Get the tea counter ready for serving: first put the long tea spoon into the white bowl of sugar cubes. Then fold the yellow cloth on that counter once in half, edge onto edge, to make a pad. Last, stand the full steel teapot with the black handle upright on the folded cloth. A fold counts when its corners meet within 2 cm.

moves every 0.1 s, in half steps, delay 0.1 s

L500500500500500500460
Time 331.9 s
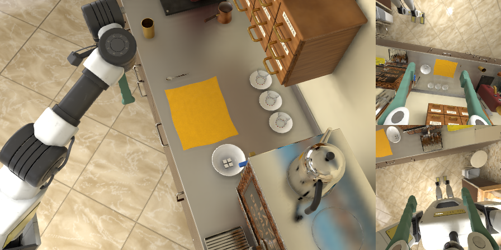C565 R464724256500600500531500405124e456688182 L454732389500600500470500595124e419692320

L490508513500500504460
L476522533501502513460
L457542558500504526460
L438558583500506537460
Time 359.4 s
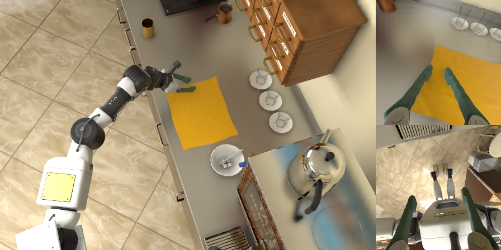C565 R492831265465593490530501405124e498784196 L501885476564571530542499409034e407834393

L495502522
L495500507
hold
hold
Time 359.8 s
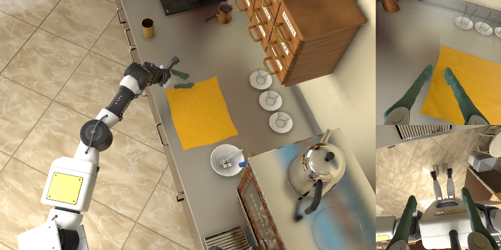C565 R492830265465593490530501405124e499786195 L500885480564571529542500409034e414833391

L507516503498500504500
L515530506495498507500e580508474
L519530506497498507500e584520470
L517526505499500508500e559526479
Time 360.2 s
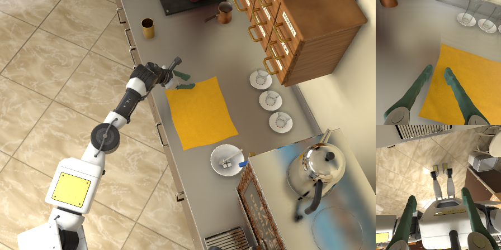C565 R492831265465593490530501405124e499786195 L502889480562573528543499410034e423834388

L517530505497500507500
L511534505498500506500
L506532502e497516501
L501520503e492506503
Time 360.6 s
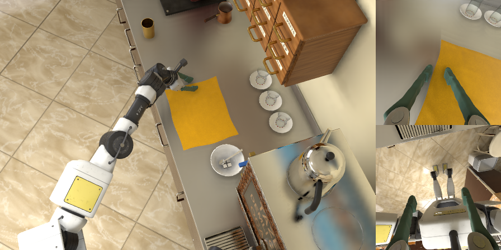C565 R492831265465593490530501405124e499786195 L505895481558577527542500409034e432840385

L499512502e495502502
Le499502502
hold
L501512503499500502466
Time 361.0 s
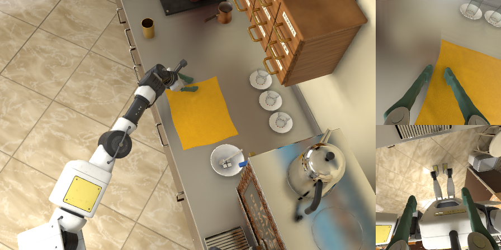C565 R492831265465593490530501405124e499786195 L505895481559576527542499409034e431840385

hold
hold
hold
hold
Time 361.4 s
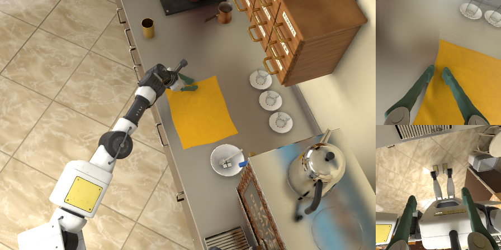C565 R492831265465593490530501405124e499786195 L505896481559576526542499409016e431841385

hold
hold
hold
hold
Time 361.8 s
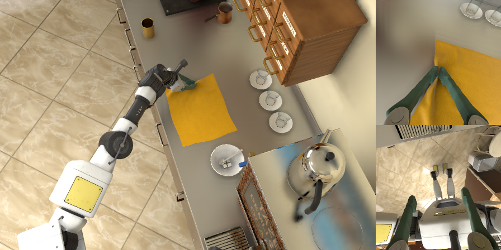C565 R492830265465593490530501405124e499786195 L505896481559577527542499409002e431841385

hold
hold
hold
hold
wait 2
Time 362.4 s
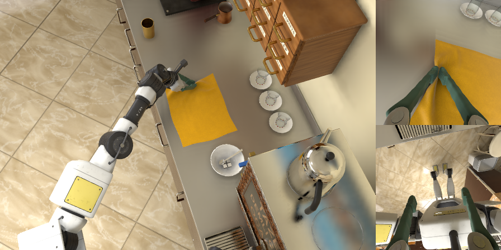C565 R492830265465593490530501405124e499786195 L505896481559577527542499409002e431841385

hold
hold
hold
hold
hold
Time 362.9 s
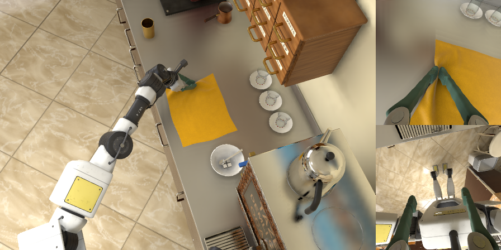C565 R492830265465593490530501405124e499786195 L505896481559577527542499409002e431841385

hold
hold
hold
hold
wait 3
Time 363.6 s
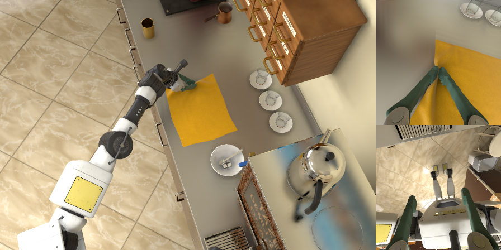C565 R492830265465593490530501405124e499786195 L505896481559577527542499409002e431841385

hold
hold
hold
hold
hold
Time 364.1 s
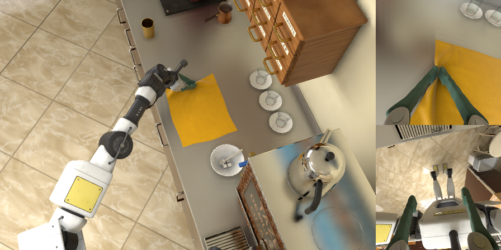C565 R492830265465593490530501405124e499786195 L505896481559577527542499409002e431841385

hold
hold
hold
hold
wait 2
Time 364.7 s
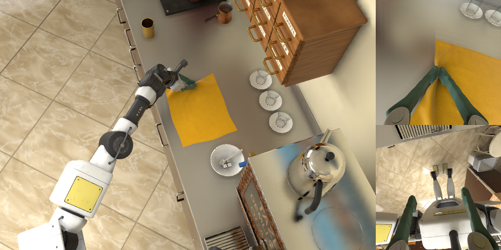C565 R492830265465593490530501405124e499786195 L505896481559577527542499409002e431841385

hold
hold
hold
hold
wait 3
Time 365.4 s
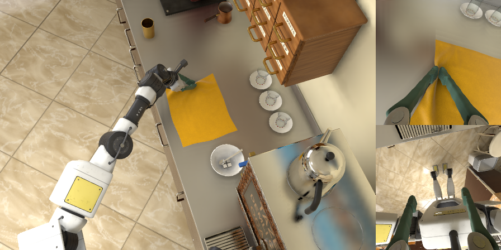C565 R492830265465593490530501405124e499786195 L505896481559577527542499409002e431841385

hold
hold
hold
hold
hold
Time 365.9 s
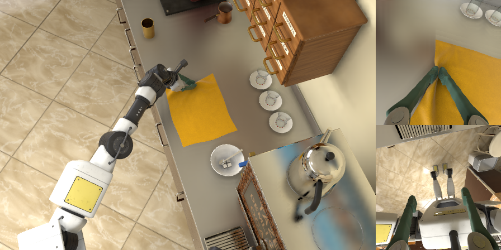C565 R492830265465593490530501405124e499786195 L505896481559577527542499409002e431841385

hold
hold
hold
hold
hold
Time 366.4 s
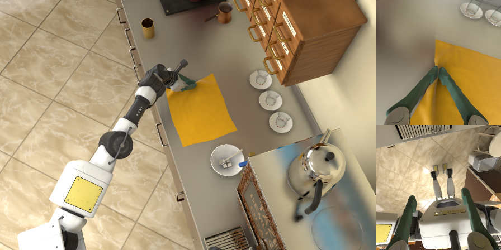C565 R492830265465593490530501405124e499786195 L505896481559577527542499409002e431841385

hold
hold
hold
hold
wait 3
